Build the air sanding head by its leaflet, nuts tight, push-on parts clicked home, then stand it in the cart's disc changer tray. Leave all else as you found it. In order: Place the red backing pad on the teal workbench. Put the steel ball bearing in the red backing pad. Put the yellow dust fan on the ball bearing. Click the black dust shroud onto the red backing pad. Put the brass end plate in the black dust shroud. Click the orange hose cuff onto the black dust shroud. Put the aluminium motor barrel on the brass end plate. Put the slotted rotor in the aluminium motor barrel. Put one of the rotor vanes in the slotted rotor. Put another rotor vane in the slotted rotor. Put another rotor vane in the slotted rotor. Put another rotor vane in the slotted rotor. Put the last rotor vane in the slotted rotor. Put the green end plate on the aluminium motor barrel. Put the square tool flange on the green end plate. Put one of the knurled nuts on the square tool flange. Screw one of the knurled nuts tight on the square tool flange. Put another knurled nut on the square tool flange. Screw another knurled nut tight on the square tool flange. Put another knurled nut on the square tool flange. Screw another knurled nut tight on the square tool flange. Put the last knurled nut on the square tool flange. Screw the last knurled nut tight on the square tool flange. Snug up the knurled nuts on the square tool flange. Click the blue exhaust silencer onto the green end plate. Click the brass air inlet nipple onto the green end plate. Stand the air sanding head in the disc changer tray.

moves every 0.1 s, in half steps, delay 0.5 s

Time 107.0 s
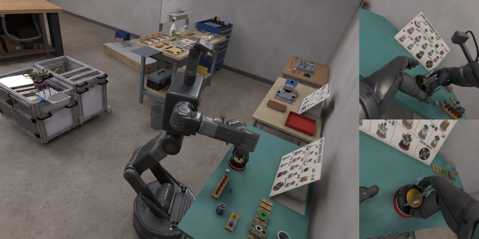C535 R626741512500600500561500420068t515505624i524589625m507588625r490543558l478542553e602664460 L625735538498509400400500502096t515512623i521394624m504394625r487393622l472396602e527731607

Rr500500502
R499494498
R500476500
R502454499
R502432499
R499418496
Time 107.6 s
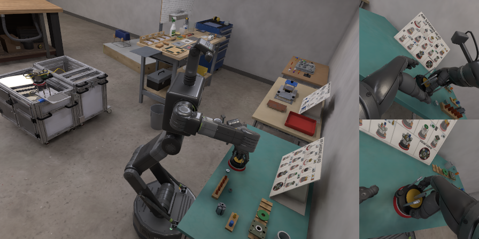C535 R626741512500600500561500420071t515504624i523590625m507590625r490539564l478540559e602664460 L625735538498509400400500502096t515512623i521394624m504394625r487393622l472396602e527731607

R500408486
R502412467500502500500e490426468
R502450426501506502500e480442436
R501488385502510503500e463472401
R500512359502512503500e450496382
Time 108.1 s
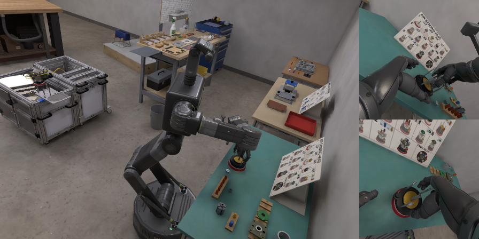C535 R627733512500600500560500420071t515504624i523590625m507590625r490540565l478540559e602659459 L625735538498509400400500502096t515512623i521394624m504394625r487393622l472396602e527731607

R501516358503510501500e441498390
R500520364501510502500
R499518369501510502500
R500520366501512502500
R501520365501512502500e416518417 Le500498500
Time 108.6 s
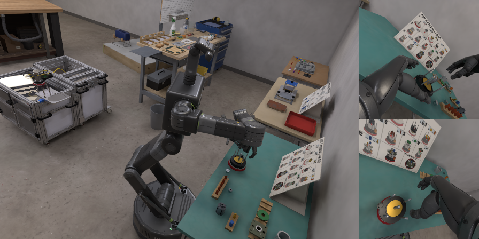C535 R627717498500600501557501418071t515504624i523590625m507590625r490540565l478540559e598645444 L625736538498509400400500502096t515512623i521394624m504394625r487393622l472396602e527731607

R501520368503510501500e415518430
R499520369503510501500
R500520366501512502500
R500522366501512502500
R499522365501510502500
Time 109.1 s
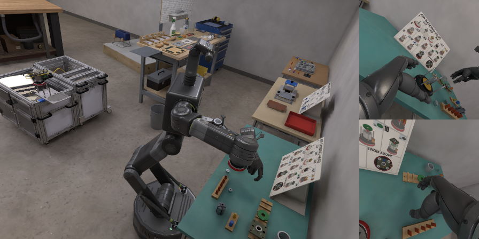C535 R627722461498600503549504413071t515504624i523590625m507590625r490540565l478540559e580646417 L625735538498509400400500502096t515512623i521394624m504394625r487393622l472396602e527731607

R498522363503510501500
R499524362502510499500e456508482
R500522364500512500500
R501518365500512500500
R501518368503510501500
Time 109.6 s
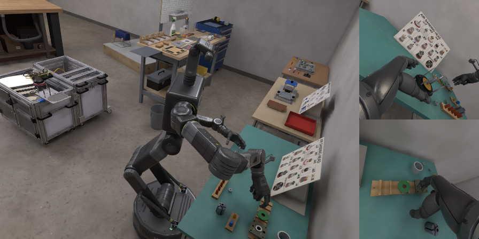C535 R627728426497600506540507408071t515504624i523590625m507590625r490540565l478540559e559650402 L625735538498509400400500502096t515512623i521394624m504394625r487393622l472396602e527731607

R502518377503510501500
R504520390500510500500
R502522423499506498500
R501522456499504498500
R502514482
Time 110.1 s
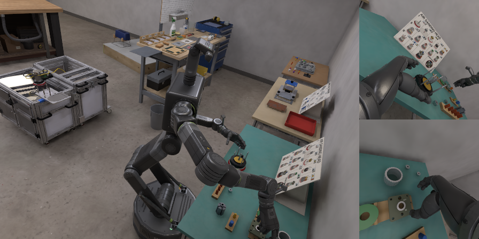C535 R627734389497600509531509405071t515504624i523590625m507590625r490540565l478540559e548653397 L625735538498509400400500502096t515512623i521394624m504394625r487393622l472396602e527730607

hold
hold
hold
hold
hold
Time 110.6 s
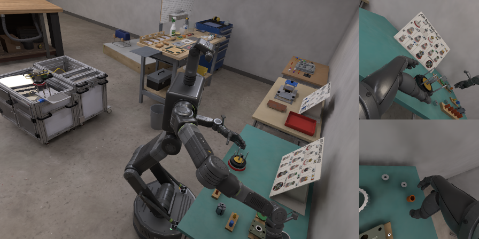C535 R626741363497599511524511404071t515504624i523590625m507590625r490540565l478540559e551657398 L625735538498509400400500502096t515512623i521394624m504394625r487393622l472396602e527730607

R502498503
R502498506
hold
hold
hold
Rt500505500i500496500m500496500
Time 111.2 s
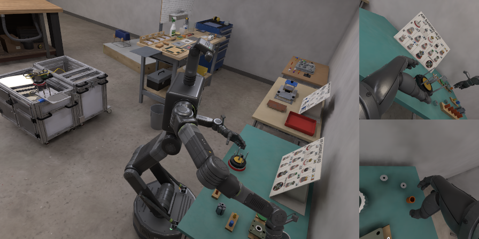C535 R627741362498599510524510403071t515504624i523590625m507590625r490540565l478540559e551658398 L625735538498509400400500502096t515512623i521394624m504394625r487393622l472396602e527730607

Rt500511500i500490500m500490500
Rt500513500i500488500m500488500
Rt500502500i500499500m500499500
Rt501512499i500494500m500495499r500501499l501500499
Rt500501500i500497500m500497500r500501501l501499500
Rt500503500i500495500
Rt500506500i500496500m500497500r500500501
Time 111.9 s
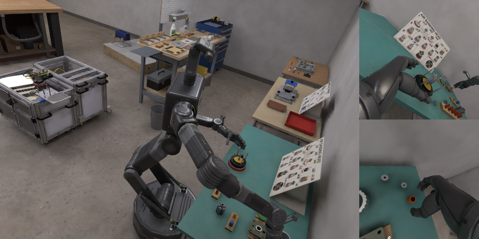C535 R627741363498599510524510403057t515511624i523583625m507583625r490540565l478540559e551658398 L625735538498509400400500502096t515512623i521394624m504394625r487393622l472396602e527730607

Rt500499500i500499500m500500501
Rt500498500m500499500
hold
Rt500499500
hold
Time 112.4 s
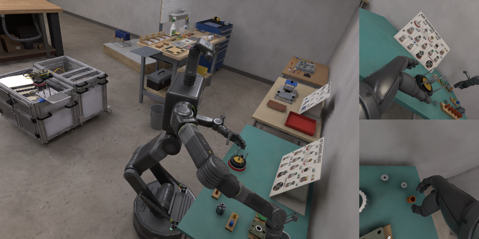C535 R627741363498599510524510403043t515519624i523576625m506577625r490540566l479539559e551658398 L625735538498509400400500502096t515512623i521394624m504394625r487393622l472396602e527730607

R502502503
R502518506
R503534508
R502534506
R502526503
R501512502
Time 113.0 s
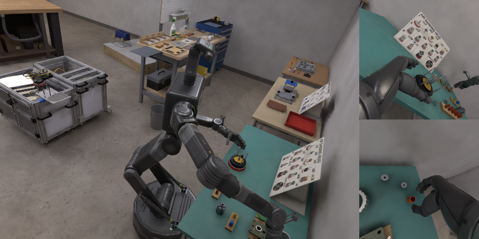C535 R627741363498599510524510403042t515518624i523575625m506576625r490540566l479539559e551658398 L625735538498509400400500502096t515512623i521394624m504394625r487393622l472396602e527730607

hold
hold
hold
hold
hold
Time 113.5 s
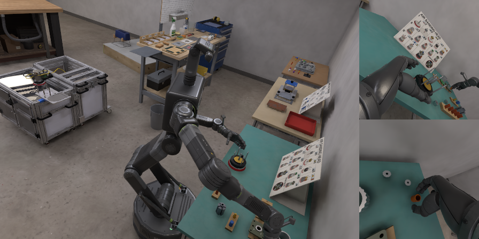C535 R627749364498599510524511403042t515518624i523575625m506576625r490540566l479539559e554661399 L625735538498509400400500502096t515512623i521394624m504394625r487393622l472396602e527730607

R500496500
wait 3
Rt500503500i500496500m500497500
Rt500504500i500495500m500495500
Rt500504500i500495500
Rt500504500i500495500m500495500
Rt500504500i500495500m500495500
Ri500495500m500495500
Rt500504500i500495500m500495500
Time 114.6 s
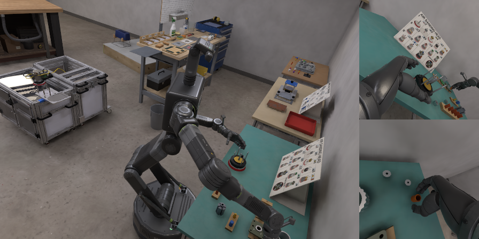C535 R627749364498599510524510403039t515520624i523573625m506574625r490540566l479539559e554661400 L625735538498509400400500502096t515512623i521394624m504394625r487393622l472396602e527730607

Rt500504500i500495500m500495500
Rt500504500i500495500m500495500
Rt500504500i500495500m500495500
Rt500499500i500499500m500495500
Rt500505499i500497499m500498499
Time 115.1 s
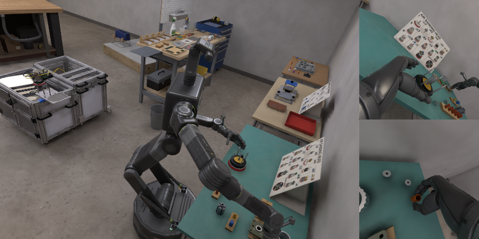C535 R627749364498599510524510403026t515525624i523565625m506566625r490540566l479539559e554661400 L625735538498509400400500502096t515512623i521394624m504394625r487393622l472396602e527730607

Rt501514496i499494497m499496497r500500497l500501498
Rt502520494i499492497m499494497l500500497
Rt501515496i499493498m500495498r500500497l501500497
R499492503t501515496i498492498m500493498r500500497l501500498
R499476503i498491497m500493497r500500497l501501498
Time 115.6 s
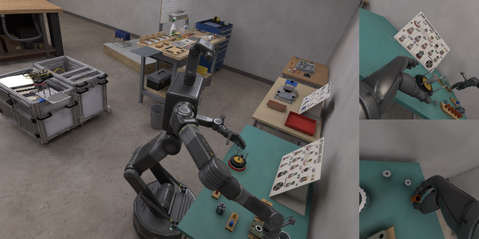C535 R627749364498599510524510403019t515527625i524560626m507560626r490540566l479539559e554661400 L625735538498509400400500502096t515512623i521394624m504394625r487393622l472396602e527730607

R501458512500496500500r500500497l500500498e490474492
R503448547500484500500t501515495m500492496r500500497l500500498
R506446586500472500500t501516495l500500498
R505454613501462502500t502517495i498491497r500501497l500501498
R506464628501458502500t502519494i498490496m499491496
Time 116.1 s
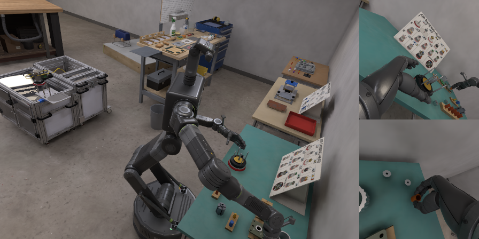C535 R627748364498599510524510403015t515530624i524560626m506560625r490540562l479539556e554661399 L625735538498509400400500502096t515512623i521394624m504394625r487393622l472396602e527730607

R508470631500456500500t502520493i498489496l500501499
R511470636500454500500r499501499l500501499
R509472632501454502500e511484502
R509472632501454502500r499501499l500501499e519482506
R507474634501454502500e527486511
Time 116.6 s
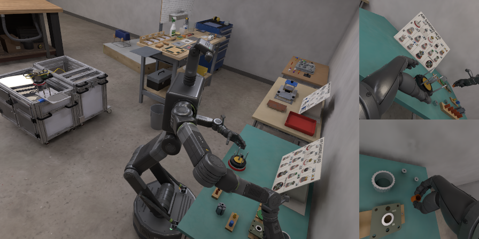C535 R628736383495599509544511411015t515530624i524559625m506560625r491541558l479540552e547654397 L625735538498509400400501502096t515512623i521394624m504394625r487393622l472396602e527731607

R507476636501454502500e536488514
R507476634500456500500e544490518
R508476631502456499500e550488524
R511474631503456501500e557482529
R511472631501454502500
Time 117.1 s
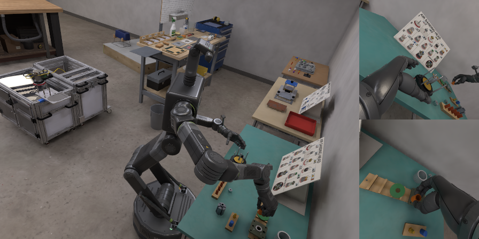C535 R630729417492599506577510437014t515531624i524559625m505560625r490542556l478542551e547650397 L625735538498509400400501502096t515512623i521394624m504394625r487393622l472396602e527731607

R510472630500454500500
R508470631502456499500
R506472632501456502500
R506472635501454502500e569478561
R507472634502454499500e568478570
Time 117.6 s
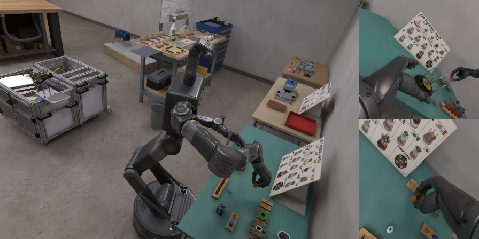C535 R632722452490599502596510473014t515531624i524560625m505560625r490542556l478542551e559646402 L625735538498509400400500502096t515512623i521394624m504394625r487393622l472396602e527731607

R509474632502456499500
R510478630500456500500
R509484625500458500500
R506506608502462499500
R503530585503470501500
